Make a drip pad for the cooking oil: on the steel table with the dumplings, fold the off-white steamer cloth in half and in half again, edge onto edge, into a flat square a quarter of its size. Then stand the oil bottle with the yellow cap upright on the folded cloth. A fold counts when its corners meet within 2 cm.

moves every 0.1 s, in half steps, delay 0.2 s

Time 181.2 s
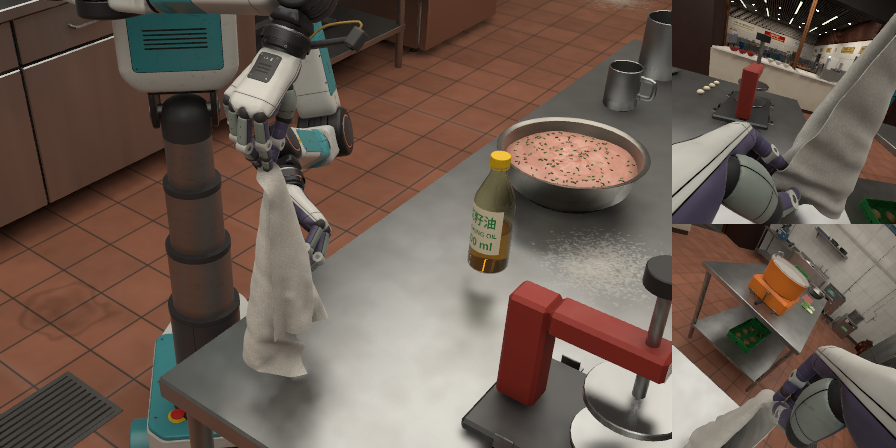C533 R481637499500600500444500417000t516546619i521559622m504557622r488553620l472556607e421598556 L485693514467557425408500540009t515463622i521439622m504441623r487441620l473439607e498698634

Lt500496500m500505500r500506500l500503500
Lt500496500i500499501m500505500r500506500l500503500
Lt500496500m500505500r500505500l500503500
Lt500495500i501500500m500505500l500504499
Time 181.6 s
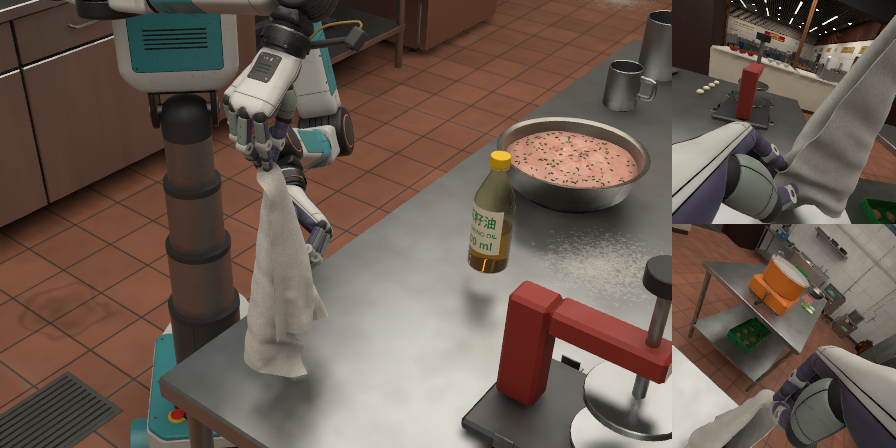C533 R481637499500600500444500417000t516546619i521559622m504557622r488553620l472556607e421598556 L486693514467557425408500540000t515459622i521440622m504447623r487448620l472443608e498698633

Lt500494499i500502499l500505499
Ll500504499
Li499500500l500503499
Lt499496499i500498501m500504498
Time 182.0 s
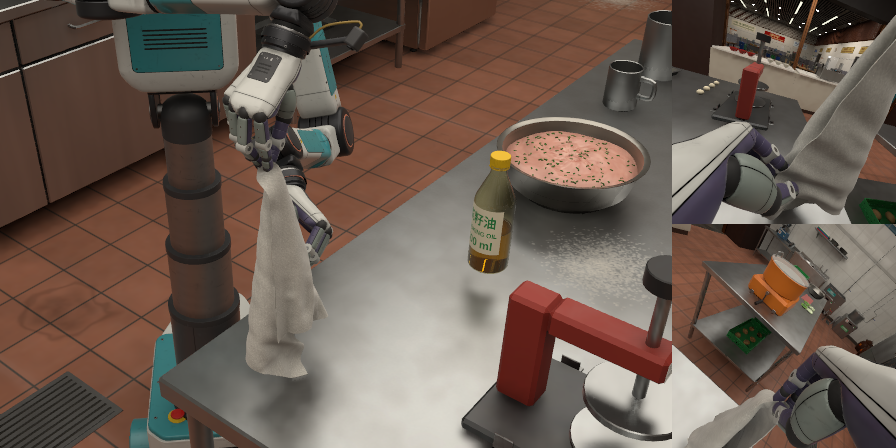C533 R481637499500600500444500417000t516546619i521559622m504557622r488553620l472556607e421598556 L486693514467557425408500540000t516456623i521441622m504449625r487452620l472448607e498698633

Ll500501500
Li500501500
Li500503500
Li500505499
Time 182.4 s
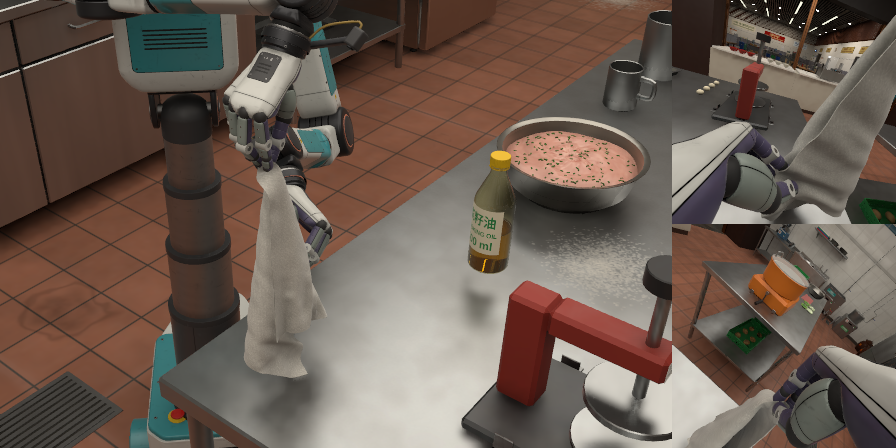C533 R481637499500600500444500417000t516546619i521559622m504557622r488553620l472556607e421598556 L486693514467557425408500540000t516455623i521439623m503449624r487452620l472450606e498698633

Li500505499
Li500505499
Lt499498499
Li500505499
hold
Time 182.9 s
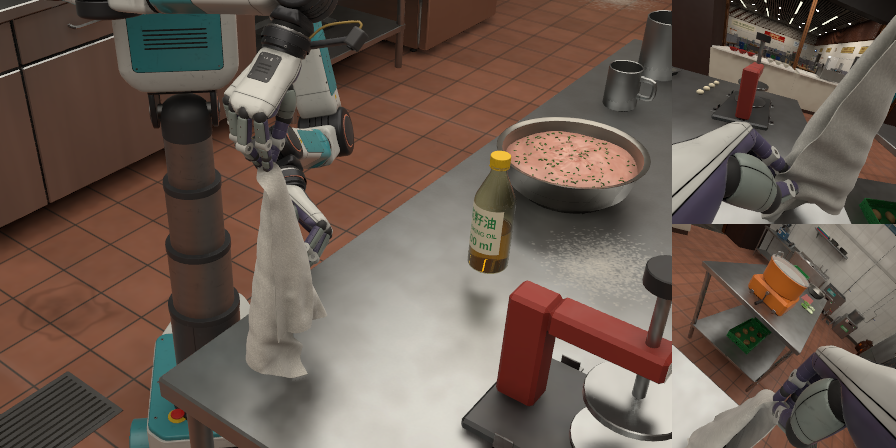C533 R481637499500600500444500417000t516546619i521559622m504557622r488553620l472556607e421598556 L486693514467557425408500540000t516456623i521442622m503449624r487452620l472450606e498698633

Lt499498499i500505499
hold
Li500505499
Li500505498
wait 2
L503496505i499496501
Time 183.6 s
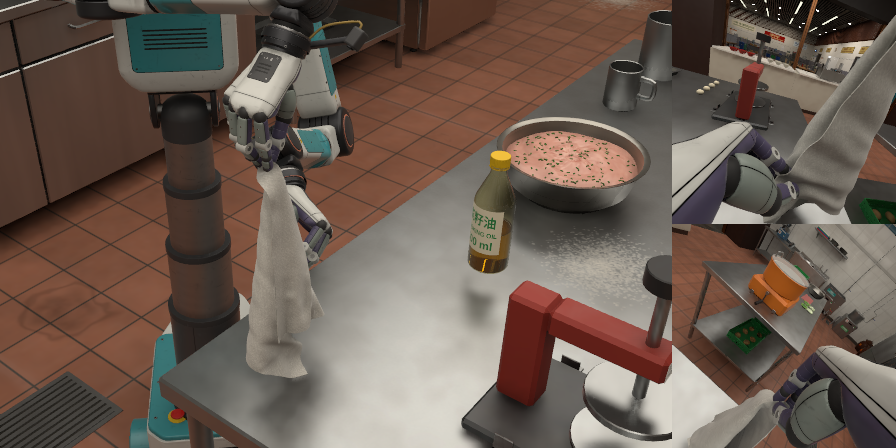C533 R481637499500600500444500417000t516546619i521559622m504557622r488553620l472556607e421598556 L486693514467557425408500540000t516458624i522445621m503450624r487452620l472450606e498698633

L507494511i499495501
L513490516
L517488520
L517488520
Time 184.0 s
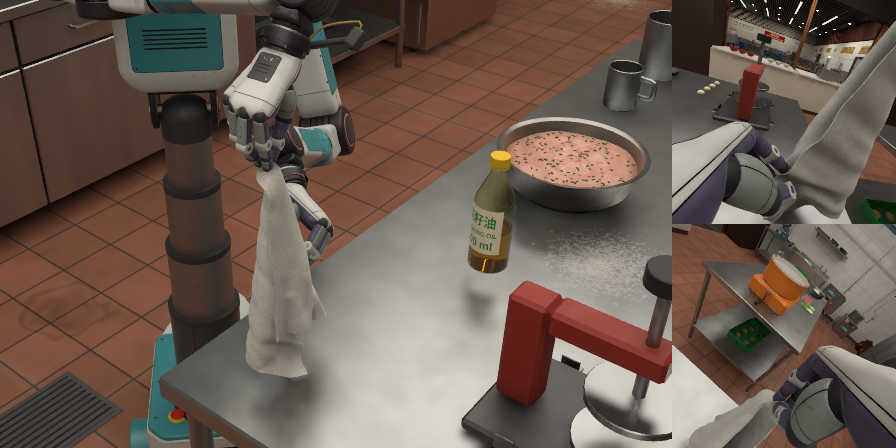C533 R481637499500600500444500417000t516546619i521559622m504557622r488553620l472556607e421598556 L486692515467557425408500540000t516457623i521442622m503450624r487452620l472450606e499698634

L514488517i500499501
L508492512
hold
Li500502499
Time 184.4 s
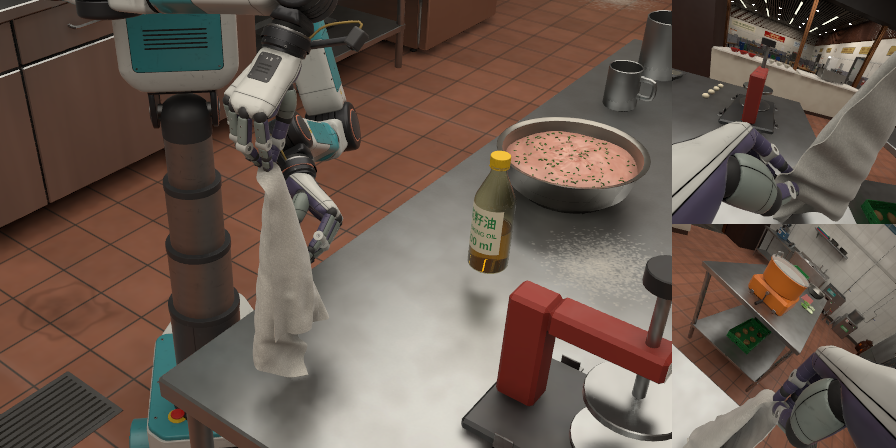C533 R481637499500600500444500417000t516546619i521559622m504557622r488553620l472556607e421598556 L490690519467557425408500540000t516457623i521440622m503450624r487452620l472450606e502698638

L500498500i500504499
Li500502500
Li500499500
hold
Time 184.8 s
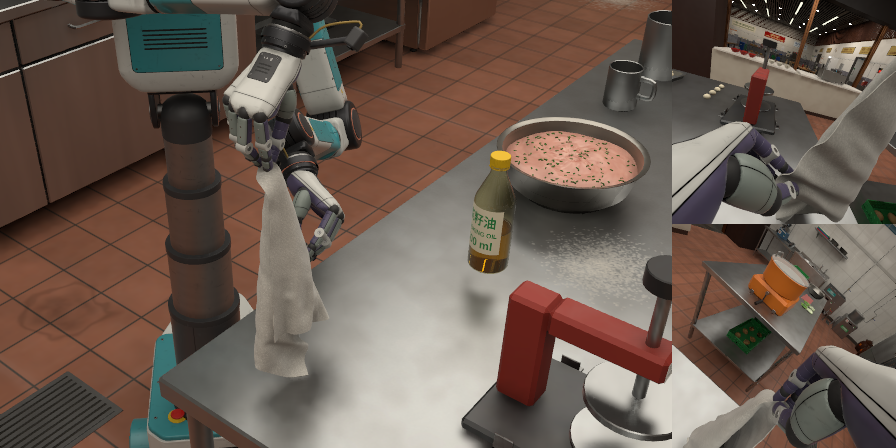C533 R481637499500600500444500417000t516546619i521559622m504557622r488553620l472556607e421598556 L490690520467557425408500540000t516457623i521441622m503450624r487452620l472450606e502698638

Li500502499
Li500504499
Li500503499
Li500498501
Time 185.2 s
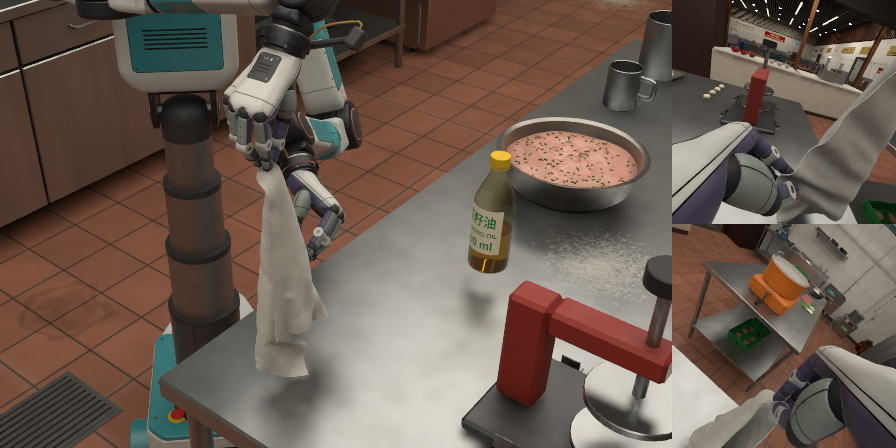C533 R481637499500600500444500417000t516546619i521559622m504557622r488553620l472556607e421598556 L490690520467557425408500540000t516457623i521441622m503450624r487452620l472450606e502698638

hold
hold
Li500502499
Li500504499
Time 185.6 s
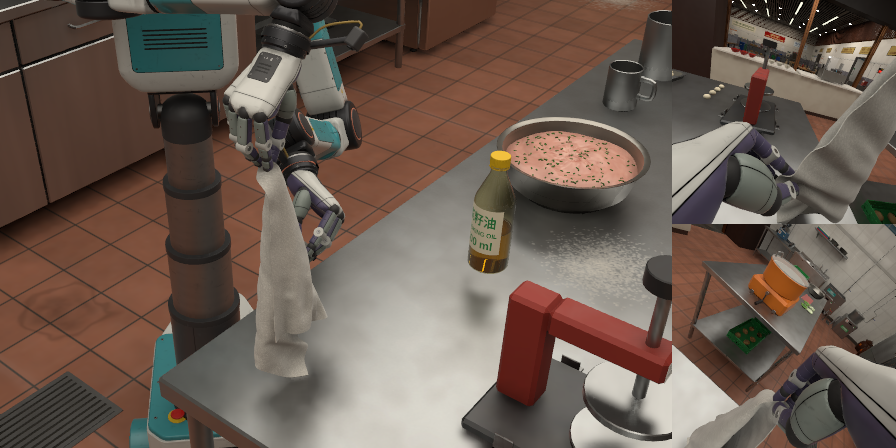C533 R481637499500600500444500417000t516546619i521559622m504557622r488553620l472556607e421598556 L490690520467557425408500540000t516457623i521441622m503450624r487452620l472450606e502698638

Li500503499
Li500498501
hold
hold
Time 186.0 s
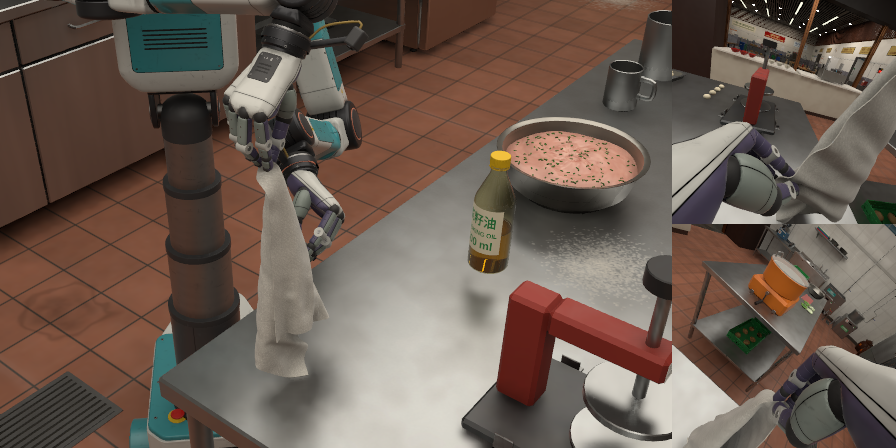C533 R481637499500600500444500417000t516546619i521559622m504557622r488553620l472556607e421598556 L490690520467557425408500540000t516457623i521443622m503450624r487452620l472450606e502698638

Li500502499
Li500504499
Li500503499
Li500498501
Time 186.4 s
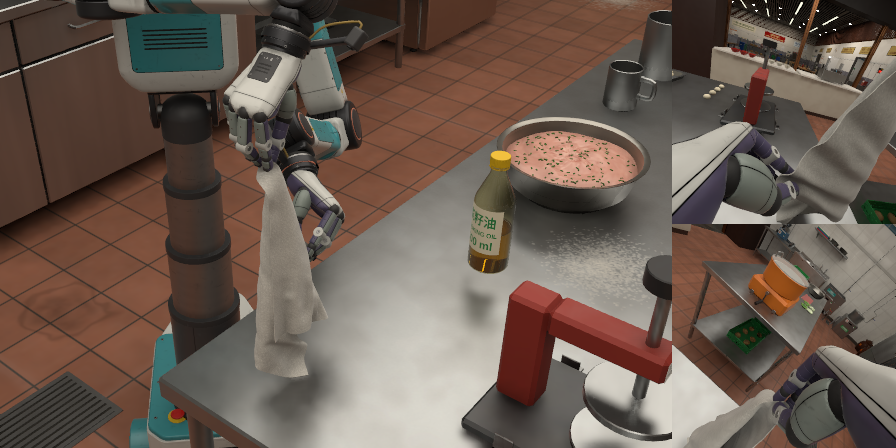C533 R481637499500600500444500417000t516546619i521559622m504557622r488553620l472556607e421598556 L490690520467557425408500540000t516457623i521441622m503450624r487452620l472450606e502698638

hold
hold
Li500502499
Li500504499
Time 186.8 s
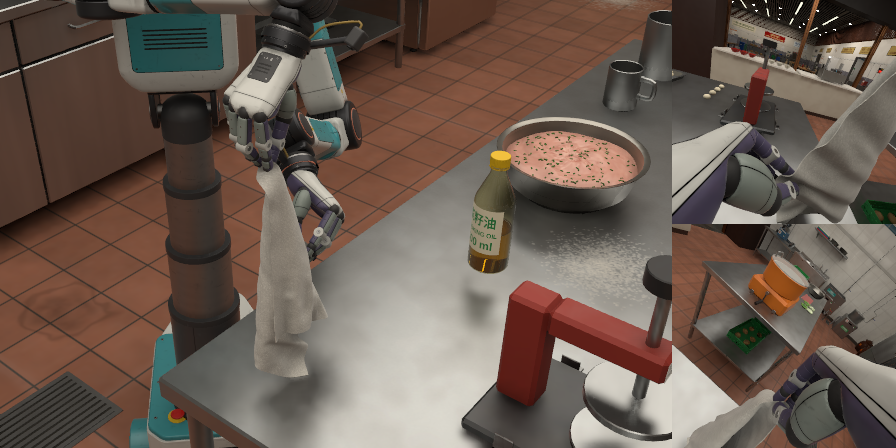C533 R481637499500600500444500417000t516546619i521559622m504557622r488553620l472556607e421598556 L490690520467557425408500540000t516457623i521441622m503450624r487452620l472450606e502698638

Li500503499
Li500498501
hold
hold
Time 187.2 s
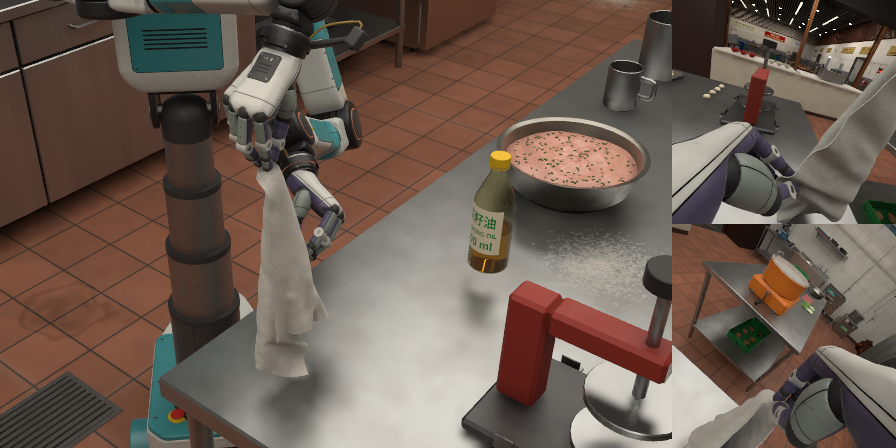C533 R481637499500600500444500417000t516546619i521559622m504557622r488553620l472556607e421598556 L490690520467557425408500540000t516457623i521443622m503450624r487452620l472450606e502698638

Li500502499
Li500504499
Li500503499
Li500498501
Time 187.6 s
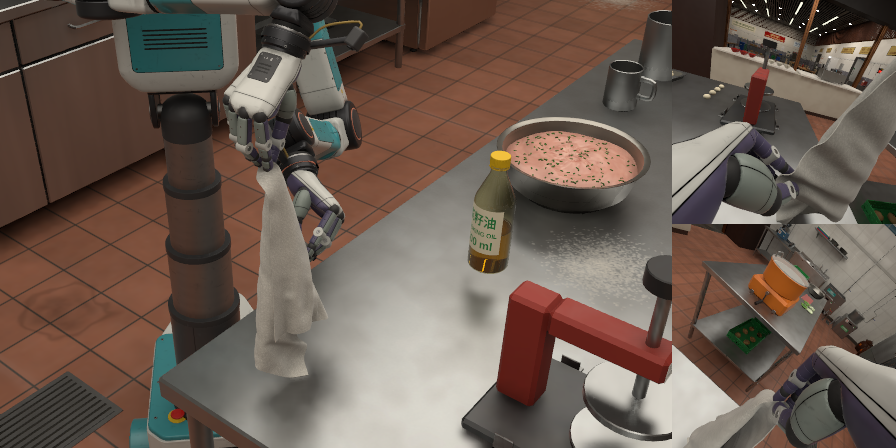C533 R481637499500600500444500417000t516546619i521559622m504557622r488553620l472556607e421598556 L490690520467557425408500540000t516457623i521441622m503450624r487452620l472450606e502698638

hold
hold
L503496503501500498500i500502499
R497498500 L506490505504502498500i500505499
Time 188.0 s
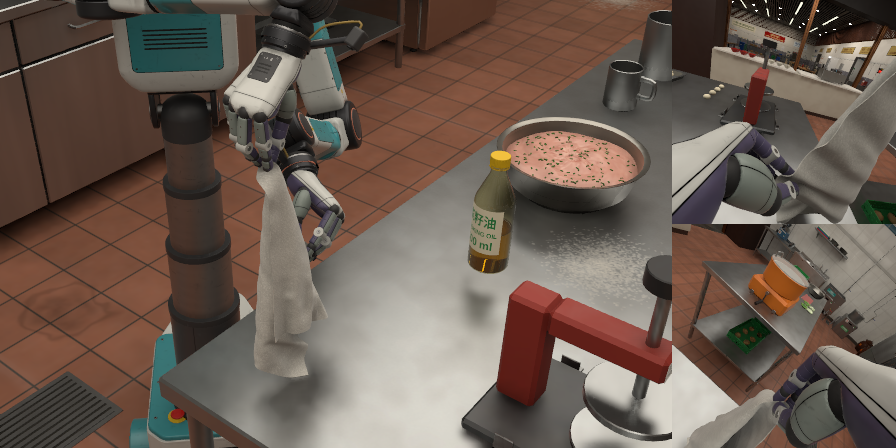C533 R481637499500600500444500417000t516546619i521559622m504557622r488553620l472556607e421598556 L490690520467557425408500540000t516457623i521441622m503450624r487452620l472450606e502698638

L511484509508504496500i500503499e527490489
R497500500498500499500 L515478513511504493500i500498500e536486485
R494500501 L521472515515506492500i499500500
R493500499498500499500 L526464519519508490500i500504499
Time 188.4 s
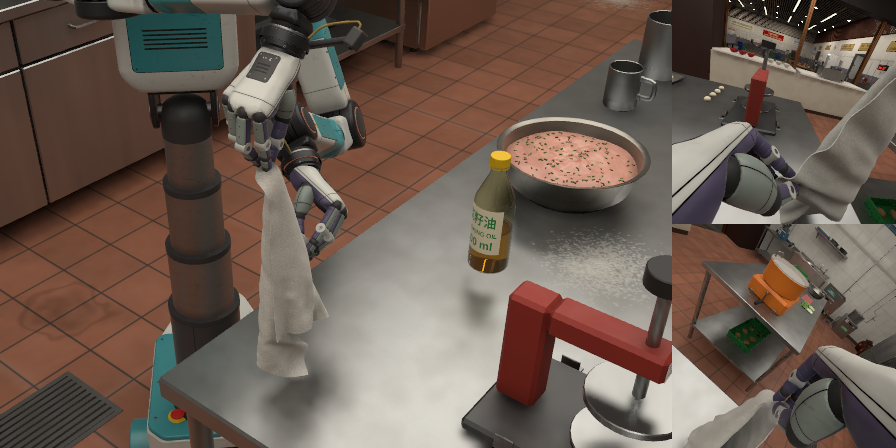C533 R481637499500600500444500417000t516546619i521559622m504557622r488553620l472556607e421598556 L492688521467560427409500541000t516457623i521443622m503450624r487452620l472450606e505697637

R493500499 L529460522522510487500
R494500501498502499500 L532458524523512488500i500504499
R493498499 L532456524523512488500i500505498
R493500499500500497500 L532454521524510486500
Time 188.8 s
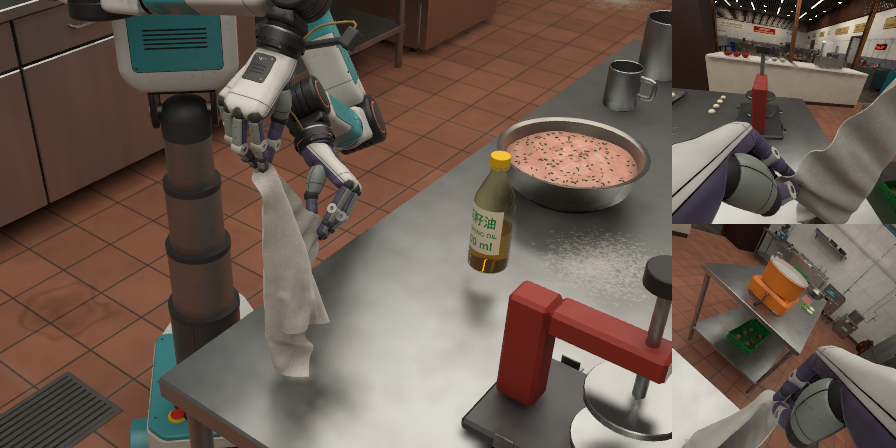C533 R479637499501600499444500417000t516546619i521559622m504557622r488553620l472556607e418598555 L497681525469572438412502547000t516457623i521444621m503450624r487452620l472450606e515692632

R492502501500500497500 L529454519523510485500i500504499
R490506499498502499500 L526454516523512485500i499496501e546458455
R490508499498502499500 L525454513523512485500e543454452
R493510499 L524454512524512484500i499499500e538450451
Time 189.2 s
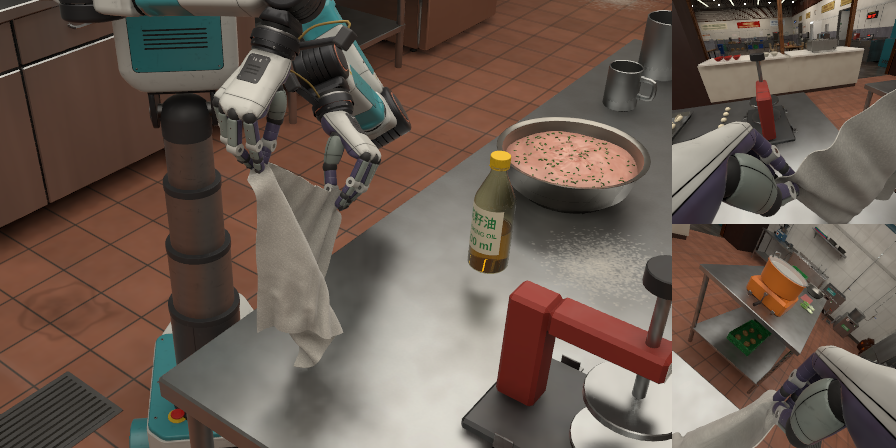C533 R478638498502600498444500417000t516546619i521559622m504557622r488553620l472556607e415599553 L504672530472585455416501554000t516458623i522445621m503450624r487452620l472450606e525685623

R492512501498500499500 L519454508523512482500i500504499e544438453
R490514499498500496500 L516452506521512481500i500503499e559420458
R490516499498502496500 L516450506521512481500i500499500e578388469
R490516499 L516452506523512482500i500501500e578374479
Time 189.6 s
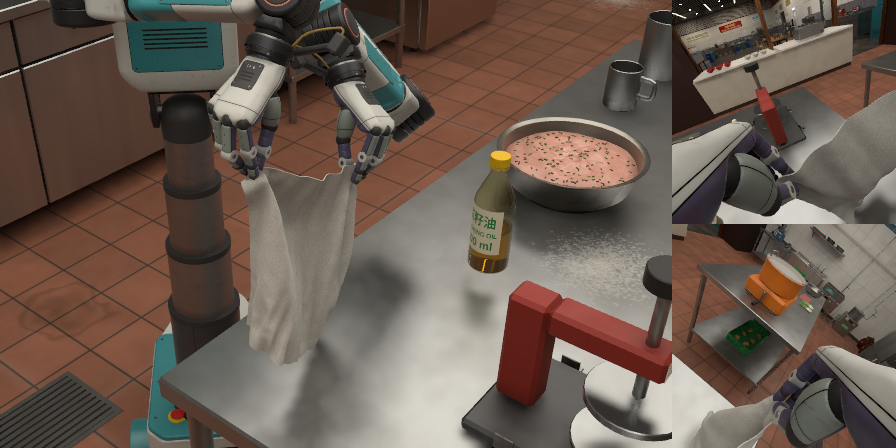C533 R476640498503600497443500418000t516546619i521559622m504557622r488553620l472556607e413600552 L510662534480594473422502562000t516457623i521443622m503450624r487452620l472450606e535673613

R490514499498500499500 L517458504520510485500i500498500e558384486
R492514501497500497500 L515462504517510486500e539404491
R493510499 L510468503515508489500i500501500e525426492
R494508501 L507474504512506492500i500504499e515444492
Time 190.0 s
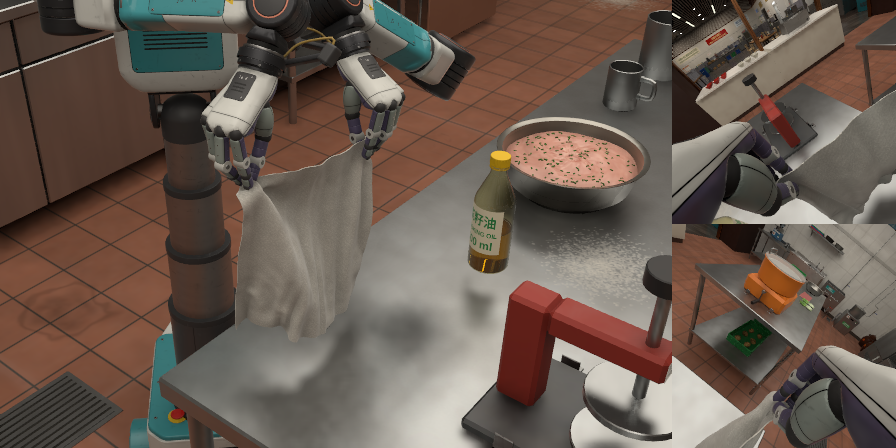C533 R474644498505600496442500418000t516546619i521559622m504557622r488553620l472556607e409602550 L514652535492599490427502569000t516457623i521442622m503450624r487452620l472450606e550648607

R497506500 L506482502507504495500e510462498
R497502500 L504488501503502497500i500504499e506476499
L502494501501502498500i500504499
R499500502
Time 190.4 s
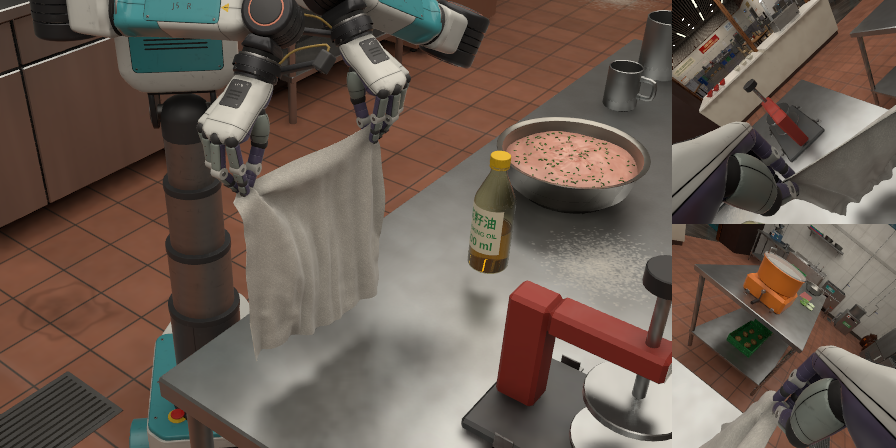C533 R473646497506600495442500418000t516546619i521559622m504557622r488553620l472556607e407603549 L516647536499600499431500572000t516457623i521443622m503450624r487452620l472450606e554635606

Li500505499
hold
hold
Li500505498
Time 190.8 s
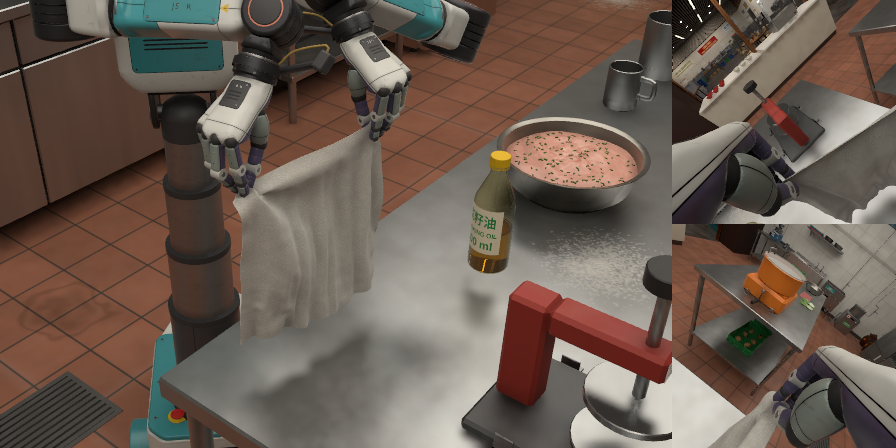C533 R473646497506600495442500418000t516546619i521559622m504557622r488553620l472556607e407603549 L516646536500600500431500573000t516458624i521444621m503451624r487452620l472450606e554634606

hold
hold
Li499496501
Li499495501
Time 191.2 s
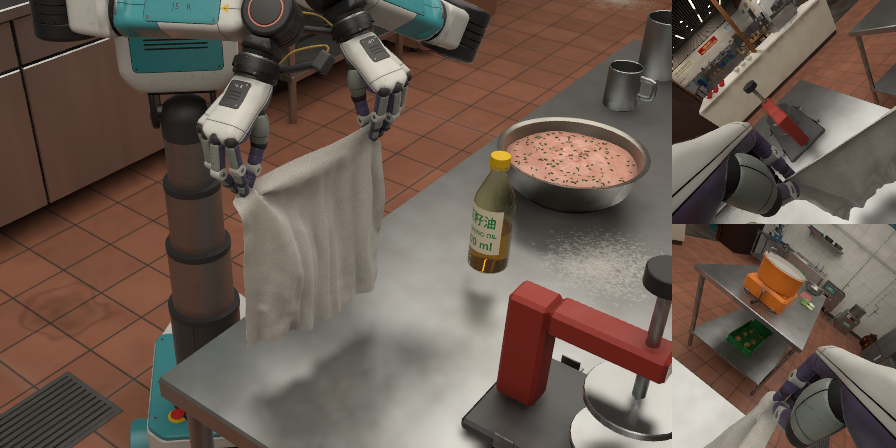C533 R473646497506600495442500418000t516546619i521559622m504557622r488553620l472556607e407603549 L516646536500600500431500573000t516458624i522445621m503451623r487452620l472450606e554634606

hold
hold
hold
hold
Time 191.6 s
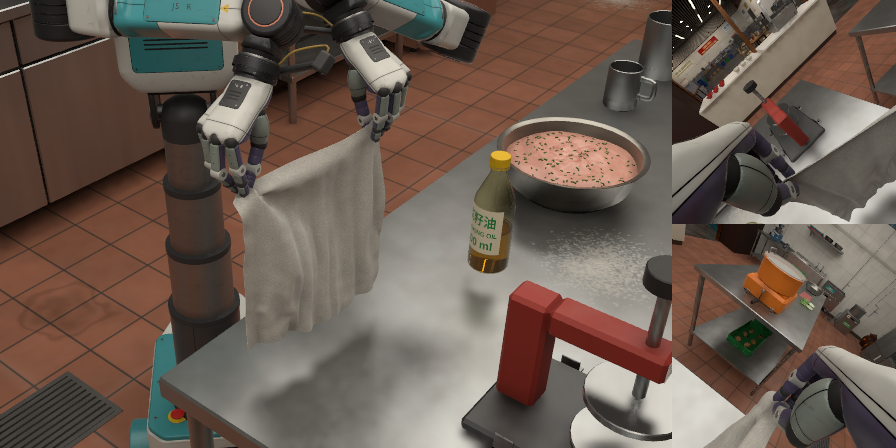C533 R473646498506600495442500418000t516546619i521559622m504557622r488553620l472556607e407603549 L516646536500600500431500573000t516458623i521441622m503451623r487452620l472450606e554634606

Li500499500
hold
Li500498501
Lt499491496m501503498r500496500l500496501
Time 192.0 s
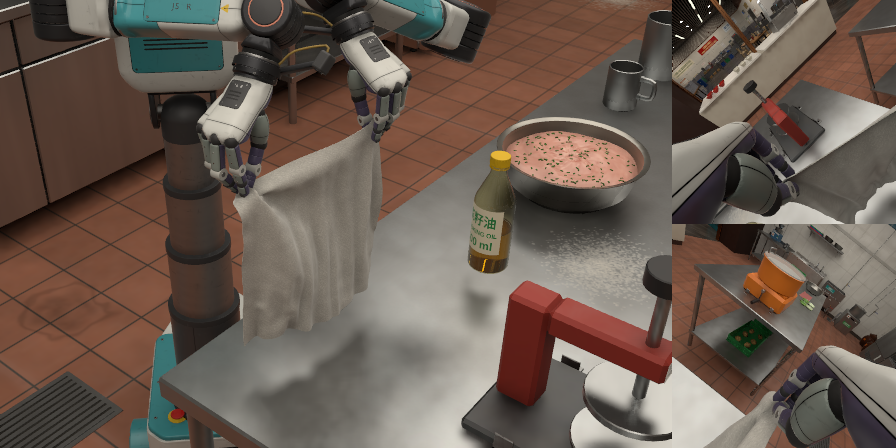C533 R473646498506600495442500418000t516546619i521559622m504557622r488553620l472556607e407603549 L516646536500600500431500573000t516458623i521440622m503451623r487452620l472450606e554634606

Lt500485493i500502500m501505498
Lt501479490i499507498m501507497r500497500l500497501
hold
Lm501508496r500501500
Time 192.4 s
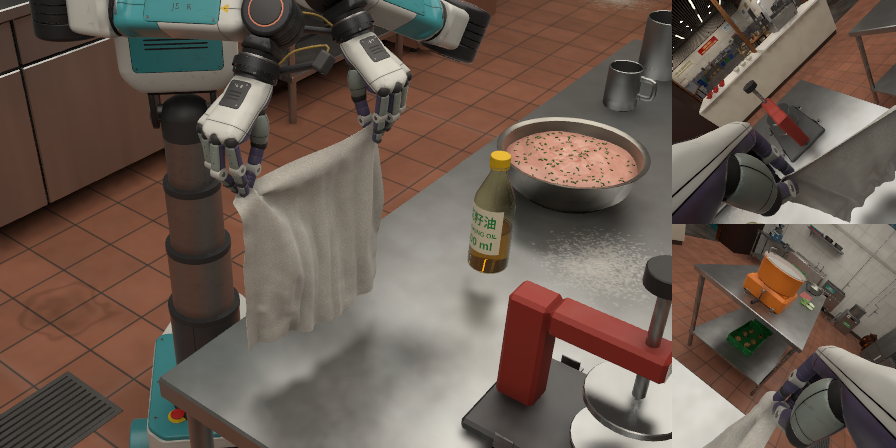C533 R473646498506600495442500418000t516546619i521559622m504557622r488553620l472556607e407603549 L516646536500600499431500573000t517454622i521438623m504450624r487450620l472448607e554634606

hold
hold
hold
hold
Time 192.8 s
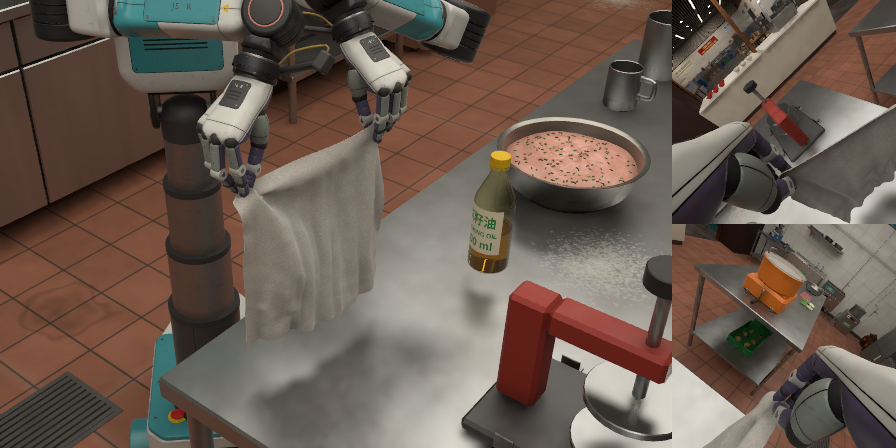C533 R473646498506600495442500418000t516546619i521559622m504557622r488553620l472556607e407603549 L516646536500600500431500573000t518451621i521438622m504450624r487449620l472447607e554634606

hold
hold
hold
hold
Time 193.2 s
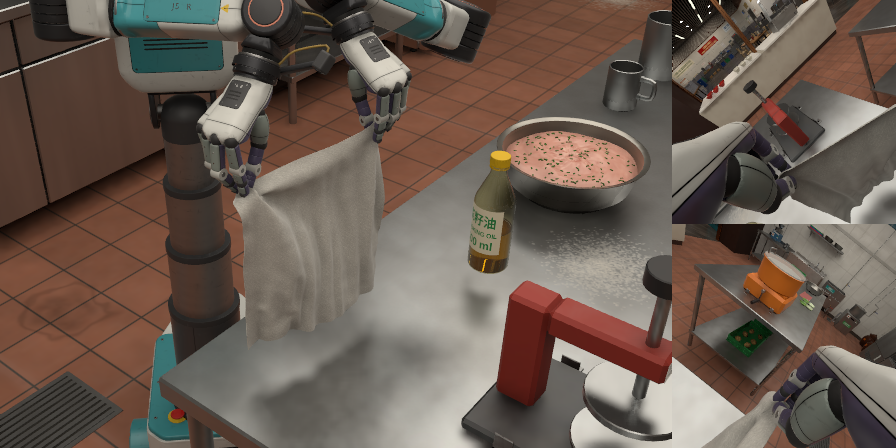C533 R473646498506600495442500418000t516546619i521559622m504557622r488553620l472556607e407603549 L516646536500600500431500573000t518451621i521437623m504450624r487450620l472447607e554634606

hold
hold
hold
hold
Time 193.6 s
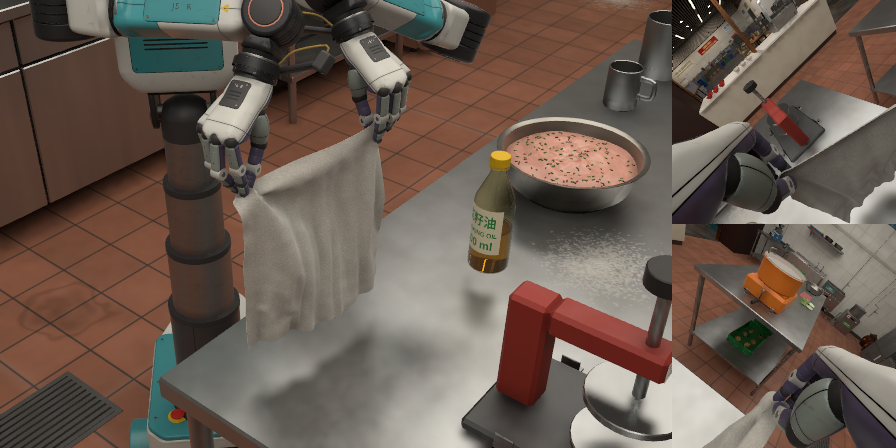C533 R473646498506600495442500418000t516546619i521559622m504557622r488553620l472556607e407603549 L516646536500600500431500573000t518451621i521437623m504450624r487450620l472447607e554634606

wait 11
R499500502498500499500 L499500504
R500504503500498497500 L495504509502500501500e503490505
R499508504500496497500 L491506514503500503500e505488507
R501510506498494496500 L487510518503500503500e503490505
R502514507498492496500 L485514521503498503500e506486508
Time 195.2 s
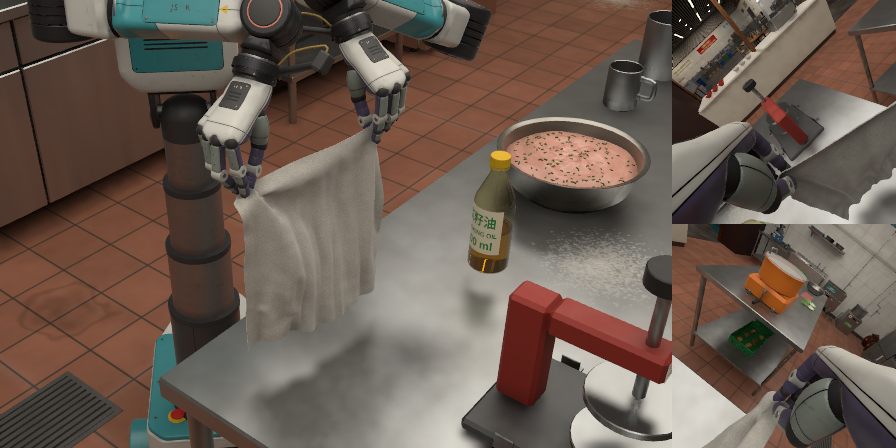C533 R473647498508600495443500418000t516546619i521559622m504557622r488553620l472556607e406604549 L516647537499600500431499573000t518451621i521437623m504450624r487450620l472447607e554633606

R501516508497492497500 L484514526505498504500e508482512
R501516508495492496500 L484514526505500504500e508482512
R501516508497492495500 L482514524505500504500e506482508
R501518508499492494500 L482516524505500504500e508482512
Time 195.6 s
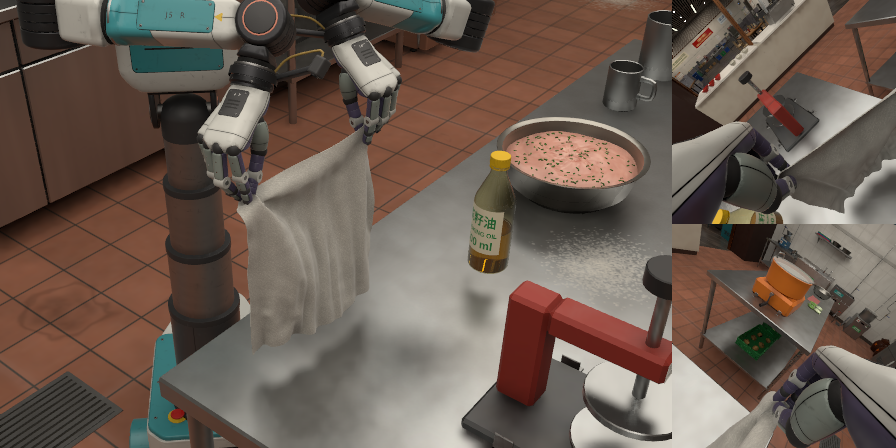C533 R474650499510599493448500415000t516546619i521559622m504557622r488553620l472556607e403605548 L512650542497600503431496572000t518451621i521437623m504450624r487450620l472447607e556630608

R502518507499490494500 L482516524505500504500e507484511
R506518505497492495500 L491516521503498503500
R509518502497494495500 L497516513503498503500
R514520493497494495500 L506518502502498501500
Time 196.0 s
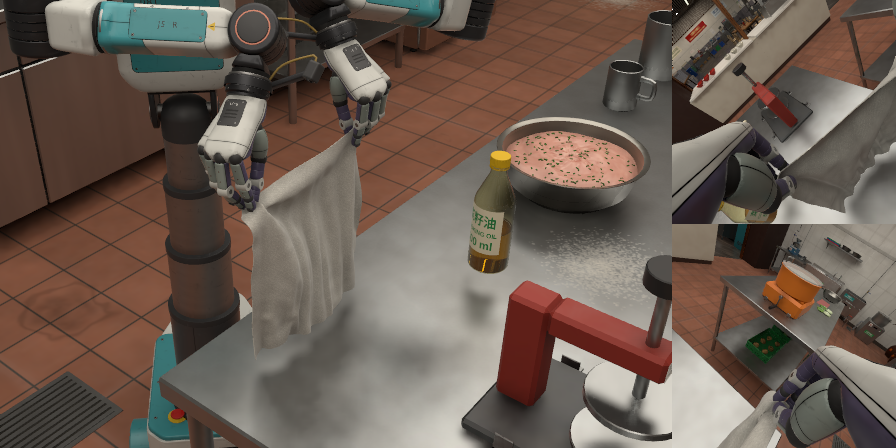C533 R474655501515599493454500411000t516546619i521559622m504557622r488553620l472556607e398608546 L509654548495600506431492572000t518451621i521437623m504450624r487450620l472447607e557626611

R519522487497494495500 L515520494498496499500
R523520485498496493500 L522520490497496497500
R524520486496496492500 L526522485495496496500
R526522485496496492500e513512503 L527522483495496496500
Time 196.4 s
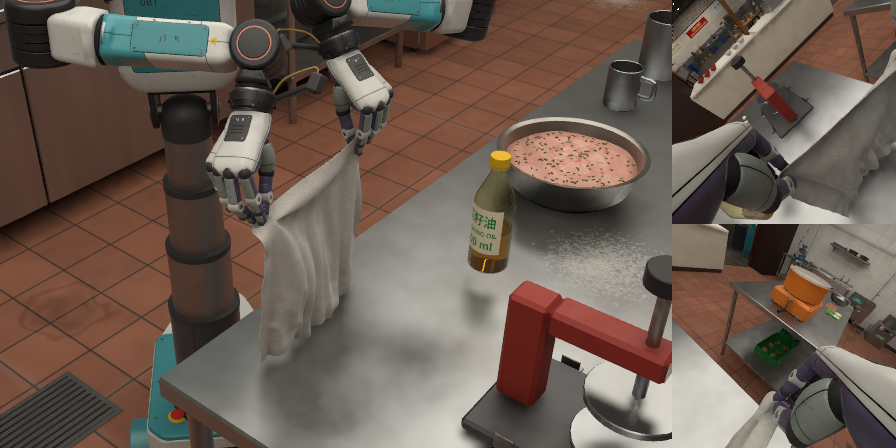C533 R478659499519598491458500409000t516546619i521559622m504557622r488553620l472556607e399611546 L511658547494600506429492570000t518451621i521437623m504450624r487450620l472447607e558627613

R525524482496496492500e515510504 L525524482495496496500
R525528482495496491500 L527528483497496495500
R524532484495498491500 L527530483495496493500
R525534482495498491500 L527534483494494495500
